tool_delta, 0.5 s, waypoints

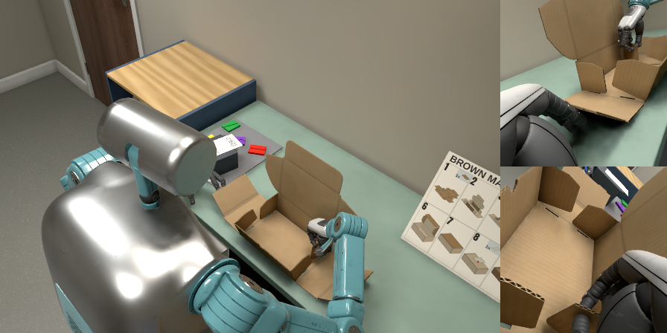R 188 1101 863, 1 100 1, -42 0 91, 0, tips 17 36 106, 20 50 107, 6 46 62. L -143 1110 1077, 22 82 -52, -97 18 -13, 84, tips 15 1 125, 20 -98 127, 4 -97 125. Base. Camera 1146, 0 67 74, 100 0 0

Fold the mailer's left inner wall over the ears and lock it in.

R501499504500501500501t504517491i504484484m500499501 L567457490517481508501t500499500i500496499m500500500 B500500500
